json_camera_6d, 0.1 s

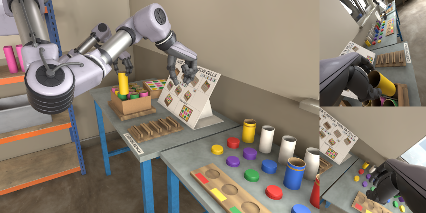R 71 -86 791, 4 91 41, 89 -22 40, 21, tips 15 29 124, 22 65 125, 5 65 125, -11 40 66, -27 37 60. L -197 -179 1276, 4 92 40, -89 -15 43, 44, tips 15 -17 124, 23 -76 125, 5 -75 125, -12 -43 55, -28 -40 51. Base. Camera 1374, -4 -92 -40
{"right": {"position": [0.071, -0.086, 0.791], "rotation": [-0.452, -0.349, 0.821, 0.891, -0.217, 0.398], "gripper": 0.021, "thumb": [0.015, 0.029, 0.124], "index": [0.022, 0.065, 0.125], "middle": [0.005, 0.065, 0.125], "ring": [-0.011, 0.040, 0.066], "little": [-0.027, 0.037, 0.060]}, "left": {"position": [-0.197, -0.179, 1.276], "rotation": [-0.451, 0.374, -0.811, -0.892, -0.149, 0.427], "gripper": 0.044, "thumb": [0.015, -0.017, 0.124], "index": [0.023, -0.076, 0.125], "middle": [0.005, -0.075, 0.125], "ring": [-0.012, -0.043, 0.055], "little": [-0.028, -0.040, 0.051]}, "base": [0.000, 0.000, 0.000]}

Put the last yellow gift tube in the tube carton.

{"right": {"position": [0.071, -0.086, 0.791], "rotation": [-0.452, -0.349, 0.821, 0.891, -0.217, 0.398], "gripper": 0.021, "thumb": [0.015, 0.029, 0.124], "index": [0.022, 0.065, 0.125], "middle": [0.005, 0.065, 0.125], "ring": [-0.011, 0.040, 0.066], "little": [-0.027, 0.038, 0.059]}, "left": {"position": [-0.196, -0.166, 1.284], "rotation": [-0.450, 0.385, -0.806, -0.891, -0.138, 0.432], "gripper": 0.029, "thumb": [0.016, -0.029, 0.122], "index": [0.022, -0.070, 0.124], "middle": [0.005, -0.069, 0.124], "ring": [-0.012, -0.042, 0.056], "little": [-0.028, -0.040, 0.051]}, "base": [0.000, 0.000, 0.000]}
